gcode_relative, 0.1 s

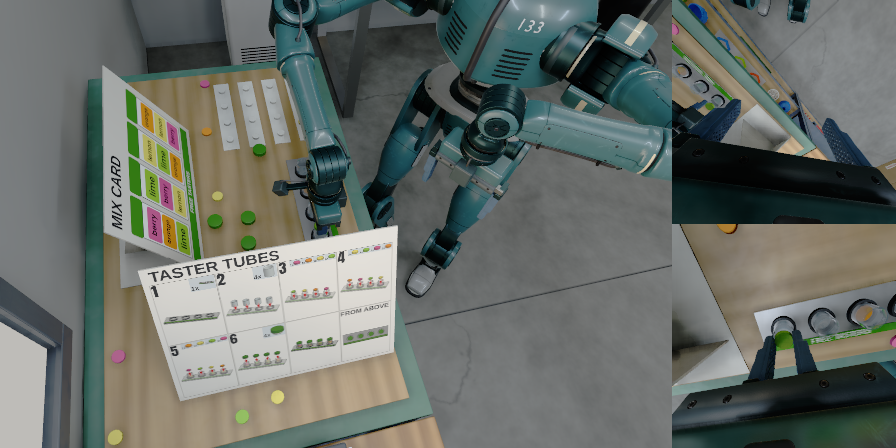R 520 -74 76, 0 0 -100, -60 -80 0, 23. L 396 129 265, 0 0 -100, 0 100 0, 110. Base. Camera 936 207 945, -44 -25 -86, -63 78 9

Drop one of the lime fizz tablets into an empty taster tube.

T1 G91 G1 X0.2 Y0.6 Z-0.1 A0.0 B0.0 C0.0 S17.6
